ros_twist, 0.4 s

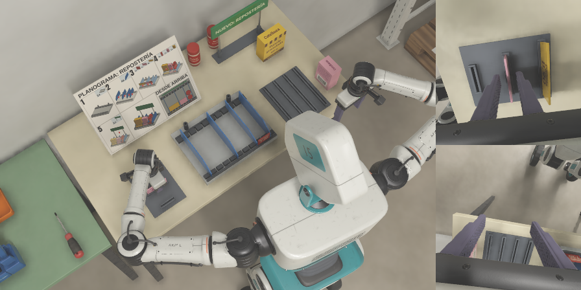R 349 -330 191, 0 0 -100, -19 98 0, 85. L 456 378 46, 0 0 -100, 99 16 0, 30. Base. Camera -216 402 1852, 36 -15 -92, -44 -90 -3

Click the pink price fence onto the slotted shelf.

right_twist: {linear: {x: 0.000, y: 0.000, z: 0.000}, angular: {x: 0.00, y: 0.00, z: 0.00}}
right_gripper: {position: 0.085}
left_twist: {linear: {x: 0.001, y: 0.001, z: -0.022}, angular: {x: 0.00, y: 0.00, z: 0.00}}
left_gripper: {position: 0.000}
cmd_vel: {linear: {x: 0.000, y: 0.000}, angular: {z: 0.000}}
